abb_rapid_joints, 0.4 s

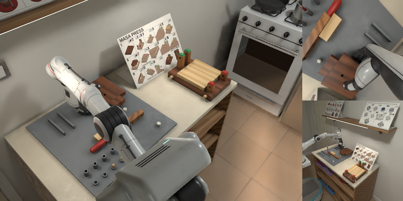R joints 6 60 38 -46 96 -126, 784 -202 77, 6 -81 -59, -4 59 -81, 102, tips 21 6 176, 30 130 178, 6 128 178, -18 132 172, -39 138 151. Torso joints 480. Base. Camera -140 305 1070, 50 -50 -71, -70 -71 1
MoveAbsJ [5.6,59.6,37.7,-45.8,95.8,-126.0], vmax, fine, tool0;
g_MoveTo 101.7;
Set_thumb [21.2,5.6,176.3];
Set_index [29.5,129.6,177.8];
Set_middle [5.6,127.7,177.7];
Set_ring [-18.0,131.5,172.5];
Set_little [-38.9,137.5,150.7];
Set_torso [480.0];
Set_base [0.0,0.0,0.0];

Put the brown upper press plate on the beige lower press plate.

MoveAbsJ [2.5,58.4,42.1,-54.5,92.7,-118.7], vmax, fine, tool0;
g_MoveTo 101.5;
Set_thumb [21.4,5.3,176.3];
Set_index [30.6,128.2,178.7];
Set_middle [5.6,127.5,177.7];
Set_ring [-18.0,131.8,172.5];
Set_little [-39.3,140.5,149.1];
Set_base [-0.1,0.1,0.0];
